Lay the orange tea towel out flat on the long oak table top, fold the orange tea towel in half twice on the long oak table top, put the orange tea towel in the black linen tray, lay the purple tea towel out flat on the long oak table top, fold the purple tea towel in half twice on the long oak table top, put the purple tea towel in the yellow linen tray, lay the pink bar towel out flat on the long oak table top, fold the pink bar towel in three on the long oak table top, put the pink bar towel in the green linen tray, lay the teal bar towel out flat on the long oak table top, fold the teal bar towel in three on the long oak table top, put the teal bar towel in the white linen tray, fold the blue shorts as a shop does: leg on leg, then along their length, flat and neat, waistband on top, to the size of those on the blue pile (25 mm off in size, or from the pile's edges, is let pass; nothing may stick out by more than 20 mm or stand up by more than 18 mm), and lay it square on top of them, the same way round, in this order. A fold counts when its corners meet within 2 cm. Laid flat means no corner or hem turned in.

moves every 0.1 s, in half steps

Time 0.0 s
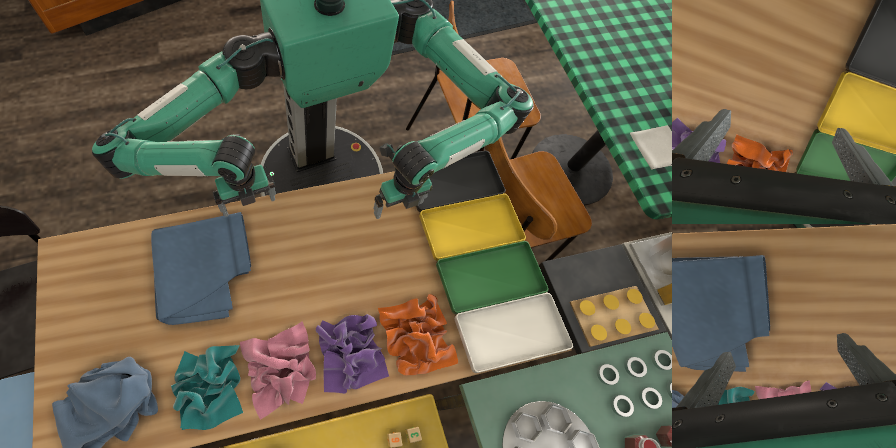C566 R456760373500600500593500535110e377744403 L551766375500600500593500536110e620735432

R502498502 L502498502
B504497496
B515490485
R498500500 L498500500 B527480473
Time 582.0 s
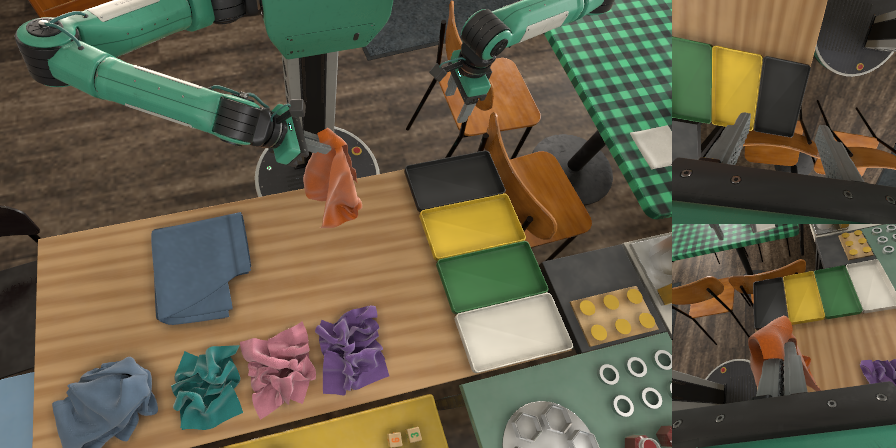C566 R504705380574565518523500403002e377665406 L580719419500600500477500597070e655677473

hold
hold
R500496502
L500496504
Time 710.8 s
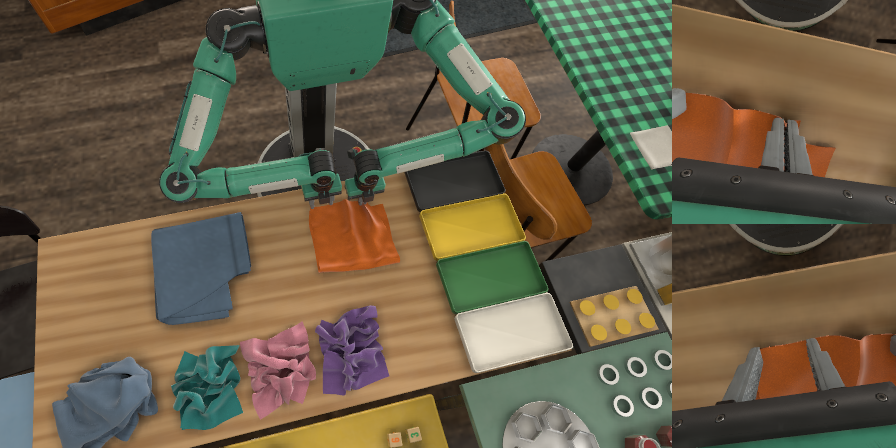C566 R501821405500600500597500523047e409770396 L533823408501600501597499523002e620746430

R500504500
R498510500
R498514502
R500514502
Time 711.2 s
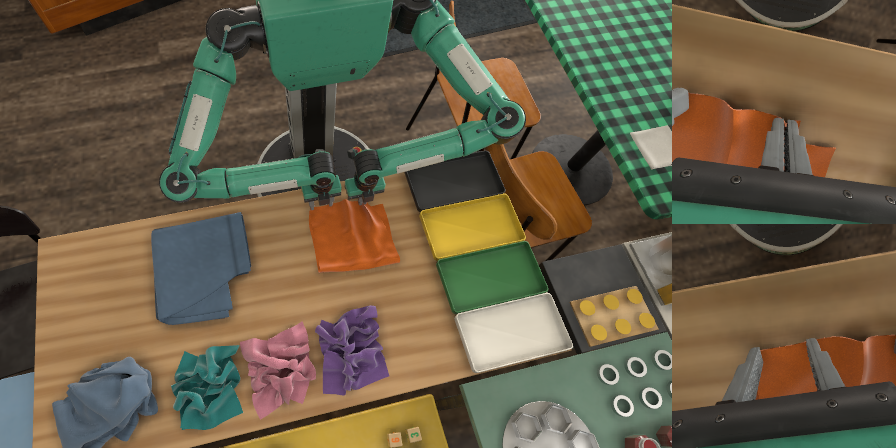C566 R501823405500600499597500523047e409771397 L533823408500600501597499523002e620746430

R500514502
R500512502
R500508502
R500508502502500500500
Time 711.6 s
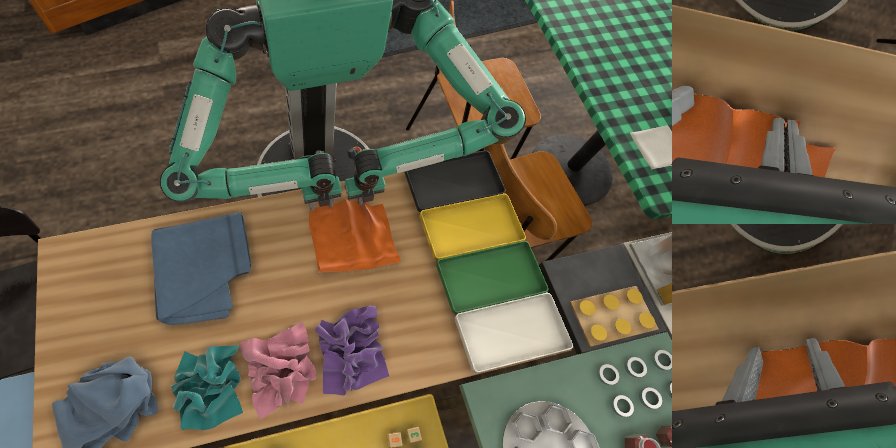C566 R501824405500600499597500523047e409771397 L533823408500600501597499523002e620746430

hold
hold
R500508502500500498497
R500508502500500498496
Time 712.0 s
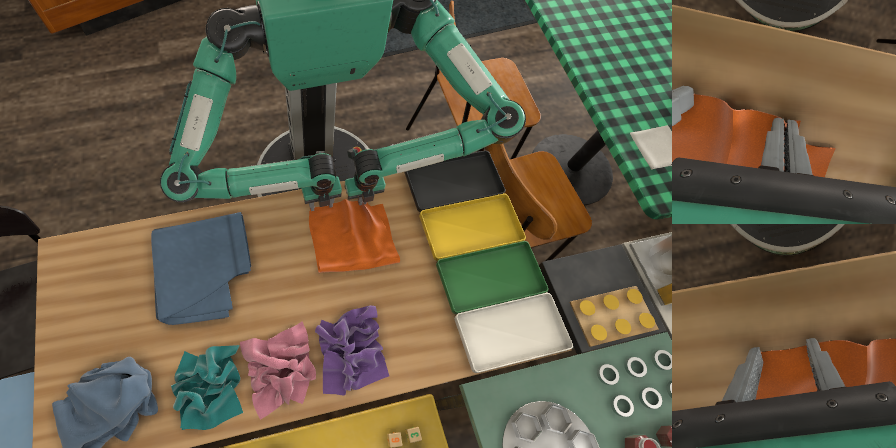C566 R501824405500600499597501523045e409771397 L533823408500600501597499523002e620746430

hold
R502508504502500500497
hold
R500508504502500498497
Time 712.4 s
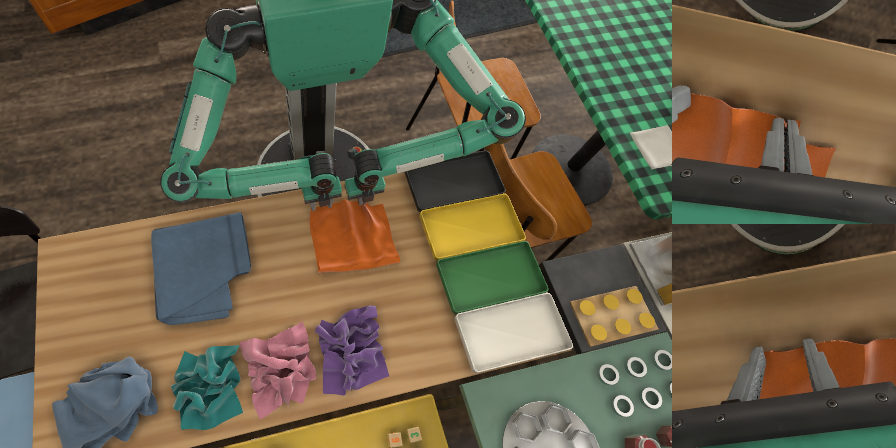C566 R501824405499600499597501523041e409771397 L533823408501600501597499523002e620746430

hold
R500508504502500498497
hold
R500508502500500500497
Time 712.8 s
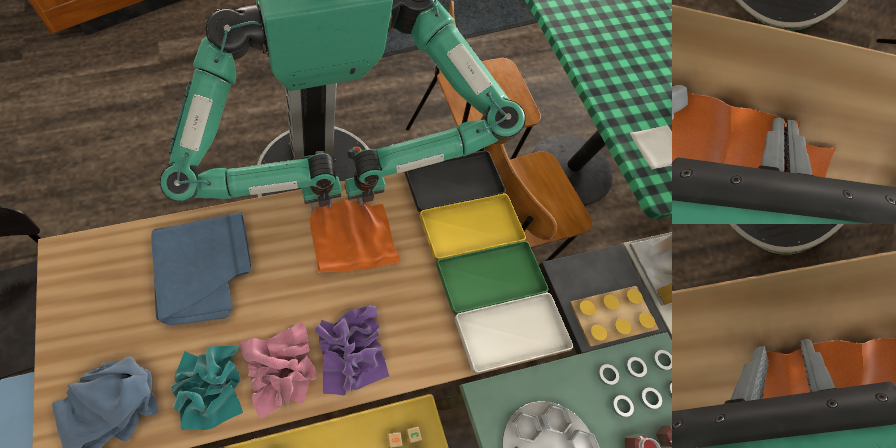C566 R501824405500600500597500523036e409771397 L533823408501600501597499523002e620746430

hold
R502508504502500498497
hold
R500508502502500500497
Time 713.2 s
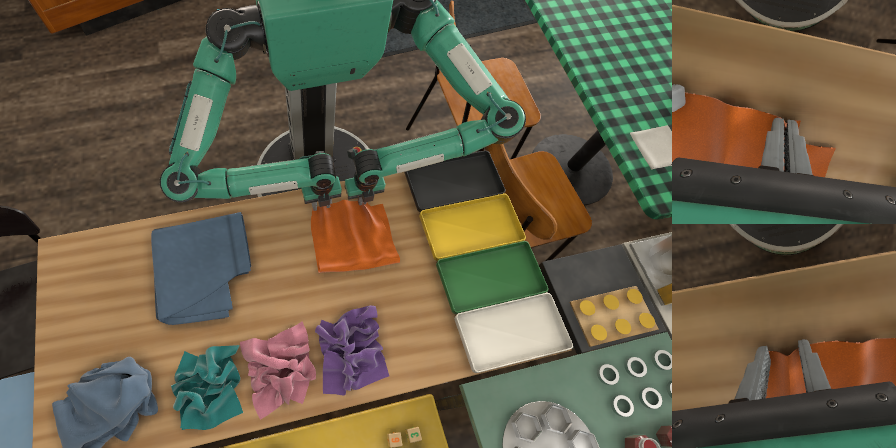C566 R501824405500600499597500523031e409771397 L533823408500600501597499523002e620746430

hold
R500508504500500498497
hold
R500508504502500500497
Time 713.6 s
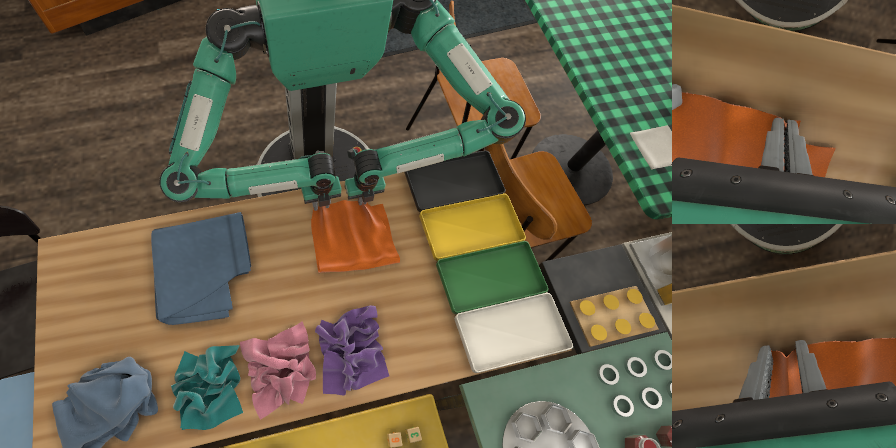C566 R501824405500600499597500523025e409771397 L533823408500600501597499523002e620746430

hold
R502508504502500498497
hold
R500508502502500500497
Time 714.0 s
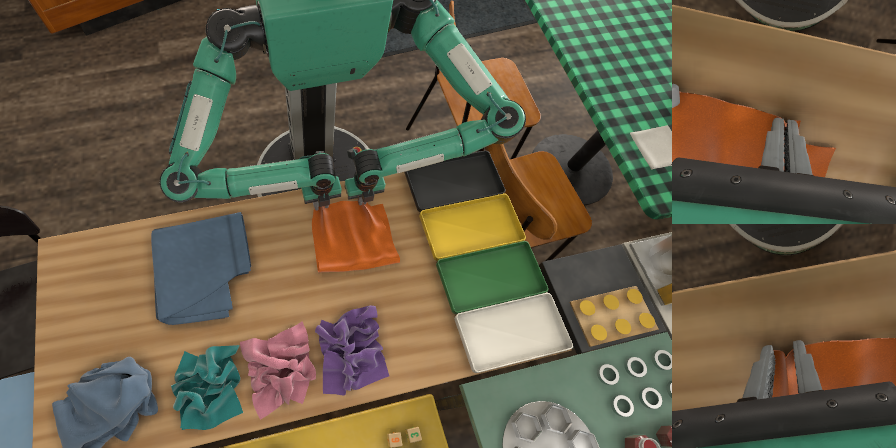C566 R501824405500600499597500523020e409771397 L533823408501600501597499523002e620746430

hold
R502508502500500500497
R500508502500500498500
R500508504502500498497
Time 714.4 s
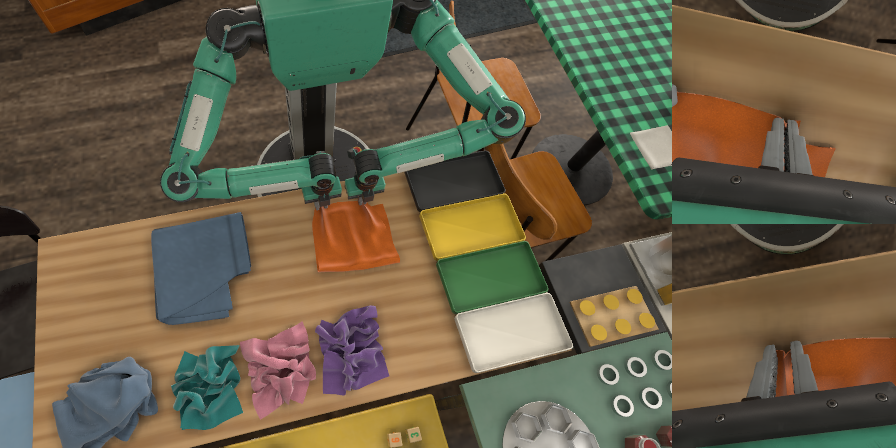C566 R501824405500600499597501523015e409771397 L533823408500600501597499523002e620746430

hold
R502508504502498500497
hold
R502508504500500498497
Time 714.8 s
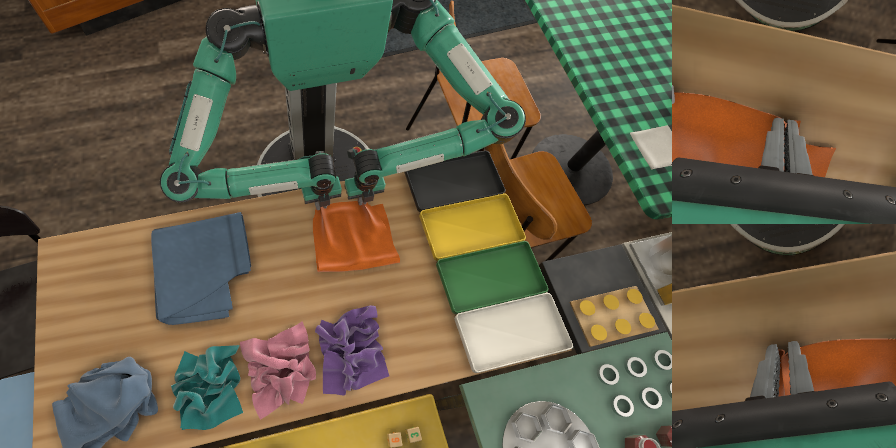C566 R501824405499600500597501524010e409771397 L533823408501600501597499523002e620746430

hold
hold
R500508502502500500497
hold
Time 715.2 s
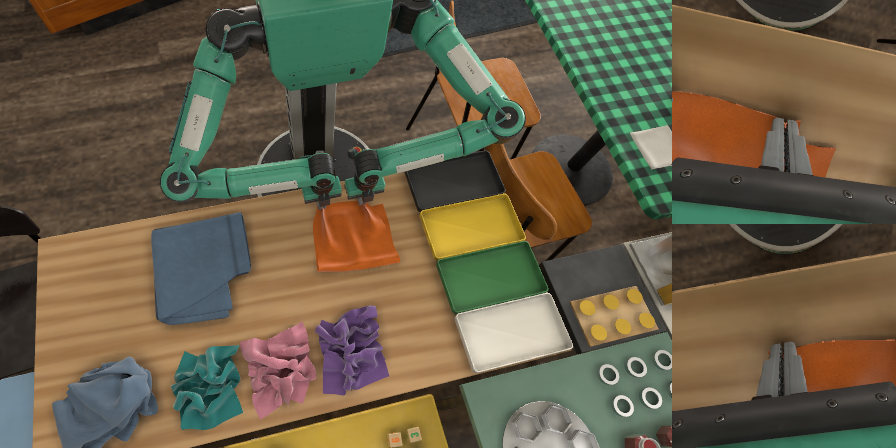C566 R501824405500600499597500523002e409771397 L533823408500600501597500523003e620746430

hold
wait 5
R498500502502500498500 L502496500500500502500
R500492502502500496500 L502492498500500504500
R500486500502500496497 L502490500500500504500
